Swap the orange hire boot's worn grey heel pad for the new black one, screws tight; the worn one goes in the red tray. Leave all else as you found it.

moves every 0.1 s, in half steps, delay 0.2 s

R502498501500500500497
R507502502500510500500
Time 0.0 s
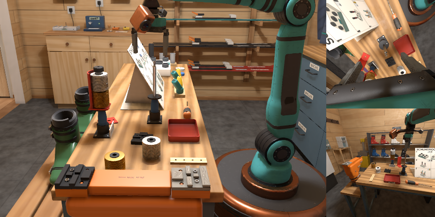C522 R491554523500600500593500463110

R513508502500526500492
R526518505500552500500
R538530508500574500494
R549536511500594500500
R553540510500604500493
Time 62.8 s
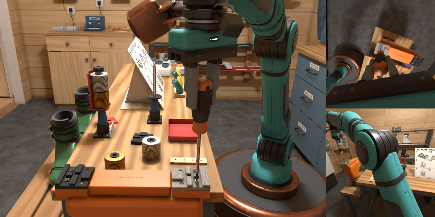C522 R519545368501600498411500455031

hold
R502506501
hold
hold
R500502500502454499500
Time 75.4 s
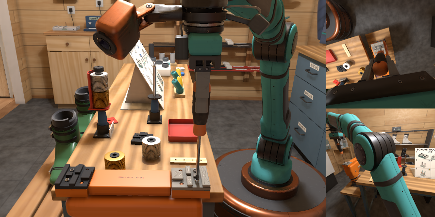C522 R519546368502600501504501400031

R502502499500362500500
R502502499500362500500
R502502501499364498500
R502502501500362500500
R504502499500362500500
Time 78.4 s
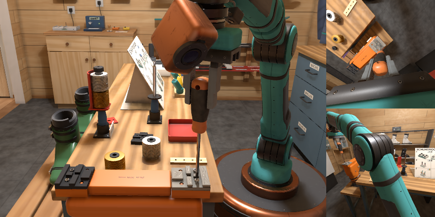C522 R518544368501600502579500438031

R503496503500634500500
R502498501501634502500
R502498501501634502500
R502498501502634501500
R503498503502634499500
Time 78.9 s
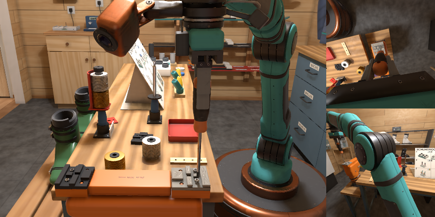C522 R519544368503600500489500401031

R502498501502632499500
R504496501500620500500
R504496501500602500500
R504500501500568500500
R502506501
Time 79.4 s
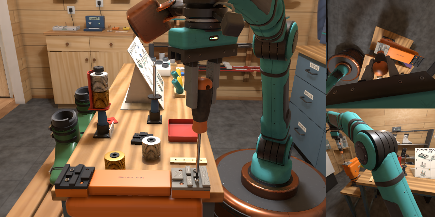C522 R519545368501600498411500455031

R502506501
hold
R502500501500500500500
hold
hold
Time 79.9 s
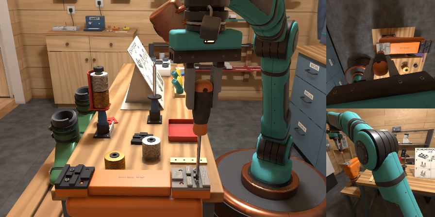C522 R519546368501600498401500484031

R502500501500456500500
R502502499500412500500
R502504499500376500500
R502504499500368500500
R502504501500366500500
R501504502499366498500
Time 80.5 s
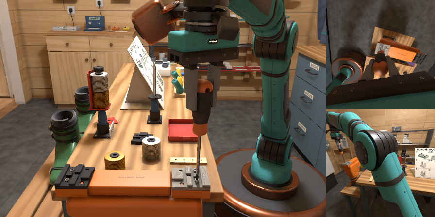C522 R519546368501600499416501446031

R501504502499366498500
R502504501499366498500
R502504501500366500500
R502504499500368500500
R502504499499368498500
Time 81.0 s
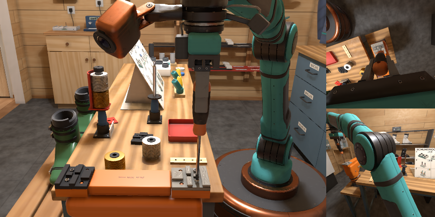C522 R519546368502600501500501400031

R502504499499366498500
R502504499499366498500
R502504501500366500500
R502504499500366500500
R502504499500366500500
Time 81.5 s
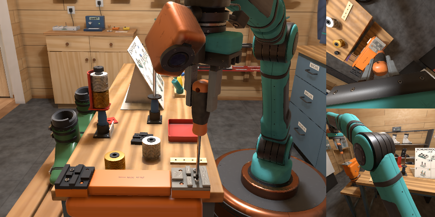C522 R519546368500600502584501446031

R502504499502366499500
R502504499502368499500
R502504499502368499500
R502504501502366499500
R502502501502366499500
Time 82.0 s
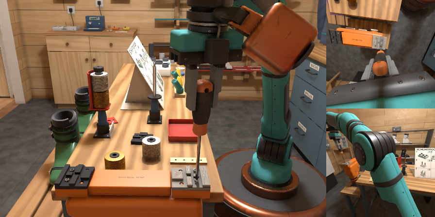C522 R519546368498600502591501542031

R502502501500366500500
R502502501500368500500
R502498501500384500500
R502494499502406499500
R502484499500438500500
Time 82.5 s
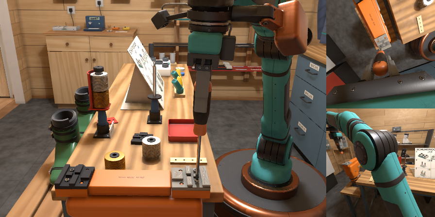C522 R519546368498600499513501599031

R502474501501462502500
R503474503
hold
R502494501500498500500
hold
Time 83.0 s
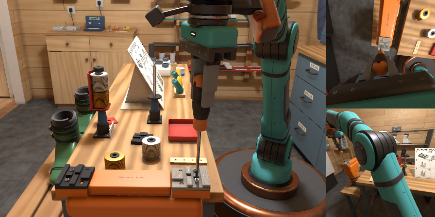C522 R519543368498600499466500594031

hold
R505470509500506500500
R507450523500518500500
R510456557500544500500
R511484590498572499500
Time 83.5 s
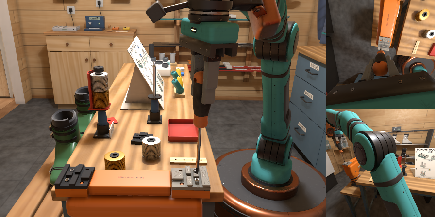C522 R519540368498600499467500594031

R512508623498594499500
R512518638497606497500
R513522640499608496500
R513524640499610496500
R515526639498610499500
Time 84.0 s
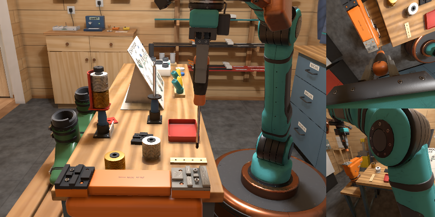C522 R521539390499600499526501596031

R515528641498610499500
R515526641498610499500
R513524640496608499500
R511524640496610501500
R509526641495610504500
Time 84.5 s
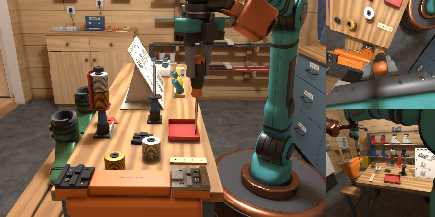C522 R523546420500600498589501545031

R509528641495610504500
R509528641495608504500
R507526641495608505500
R508526643493608506500
R510526643494610508500
